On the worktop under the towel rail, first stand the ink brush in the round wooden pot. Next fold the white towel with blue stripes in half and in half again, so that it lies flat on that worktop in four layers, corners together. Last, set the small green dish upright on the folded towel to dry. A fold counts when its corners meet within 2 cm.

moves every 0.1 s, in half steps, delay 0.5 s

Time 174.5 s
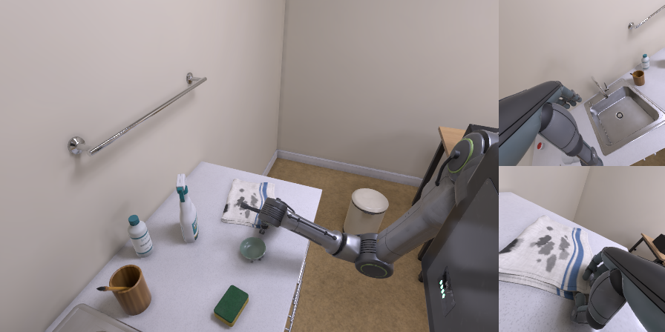C536 R513706432482598510539498592015t520532627i521578629m508552587r488548578l475547570e592676377 L463552226500600500594500465114t518513647i525376648m505376649r485375645l467377622e546497153

Rt500499501i500500501m500501497
Rm499500500r499502499l500500499
R502498501t500499501i500500501m500500503r499501501l500500502
R502492501m500499504r500500503l500500503
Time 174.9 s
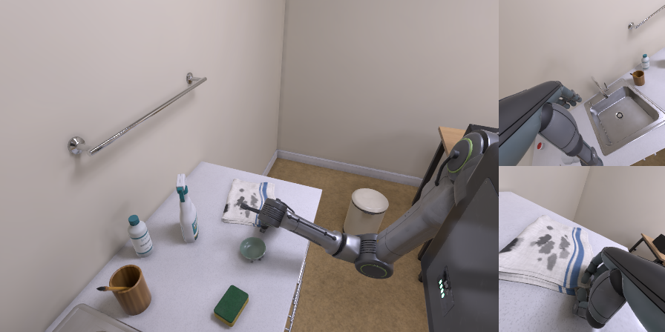C536 R513706432482598510538497592003t521540625i522569626m508552582r488548574l475548567e592676376 L463552226500600500594500465114t518513647i525376648m505376649r485375645l467377622e546497153

R502484501t500499501i500500501m500500504r500499503l500499503
R502472501t500500501m500500504r500499503l501499503
R502464501501496498500i499504501m500500507r500499505l501499505
R500462500501486494500t500497501i499507501m500499504r500499504l501499503
